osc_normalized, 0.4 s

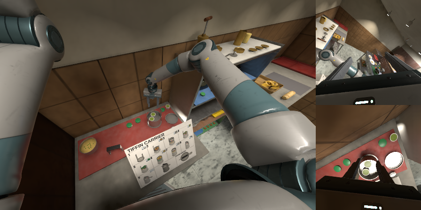R 698 -134 155, -1 0 -100, -39 -92 0, 60. L 342 -87 990, -23 -94 -24, -63 -5 77, 128. Head -15 48. Camera 134 -21 807, 64 -17 -75, -26 -97 0

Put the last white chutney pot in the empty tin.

[0.087, -0.091, -0.049, -0.005, -0.004, -0.436, 0.06, 0.000, 0.000, 0.000, 0.000, 0.000, 0.000, -1.00, 0.000, 0.000]
